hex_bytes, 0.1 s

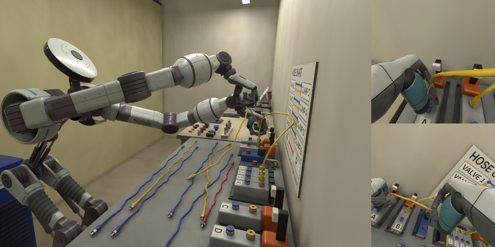R 301 168 1114, 8 100 -3, 92 -8 -39, 0, tips 24 49 134, 28 67 136, 9 56 79. L 426 353 1258, 13 91 -39, -96 1 -28, 0, tips 25 -42 133, 27 -69 135, 9 -56 79. Base. Camera 433, 0 22 98, 100 -1 0

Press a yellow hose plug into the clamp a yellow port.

800800800800800800FFF8008008008008008008008008007EC801828800800800FFF800800800800800800800800800800800800
